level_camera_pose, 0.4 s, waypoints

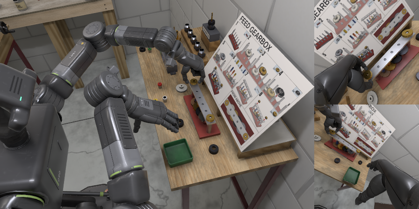R -65 572 423, 0 100 0, 99 0 14, 96, tips 15 -12 123, 21 106 124, 4 106 125, -13 107 122, -28 104 102. L 83 670 716, -1 100 1, -100 -1 5, 21, tips 14 -22 124, 15 -72 125, 6 -44 74, -10 -40 65, -22 -39 58. Base. Camera 782, -8 74 66, 99 10 0
R484643356500600500599500514096t500500500i500500500m500500500r500500500l500500500 L521667429499600501400499505021t500500500i500500500m500500500r500500500l500500500 B500500500

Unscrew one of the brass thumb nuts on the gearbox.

L521668429500600500429500571021r500500501l500500502
